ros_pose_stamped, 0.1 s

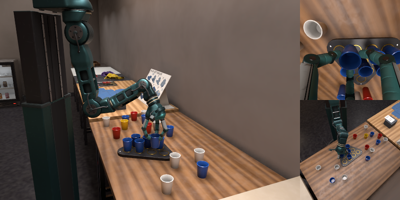R 423 31 897, 1 0 -100, -89 46 -1, 44, tips 0 -31 152, 27 15 152, -25 15 152. Base. Camera 621 -944 1352, -22 94 -27, 97 23 1
pose: {position: {x: 0.4226, y: 0.0314, z: 0.8970}, orientation: {x: -0.519, y: 0.855, z: -0.003, w: 0.002}}
gripper: {position: 0.0438}
thumb: {thumb_x: 0.0000, thumb_y: -0.0306, thumb_z: 0.1521}
index: {index_x: 0.0267, index_y: 0.0154, index_z: 0.1520}
middle: {middle_x: -0.0252, middle_y: 0.0146, middle_z: 0.1522}
base: {forward: 0.0000, left: 0.0000, turn_left: 0.000}

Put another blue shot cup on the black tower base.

pose: {position: {x: 0.4039, y: 0.0510, z: 0.8753}, orientation: {x: -0.530, y: 0.848, z: 0.002, w: 0.001}}
gripper: {position: 0.0289}
thumb: {thumb_x: 0.0000, thumb_y: -0.0246, thumb_z: 0.1503}
index: {index_x: 0.0182, index_y: 0.0105, index_z: 0.1492}
middle: {middle_x: -0.0168, middle_y: 0.0097, middle_z: 0.1493}
base: {forward: 0.0001, left: 0.0000, turn_left: 0.000}
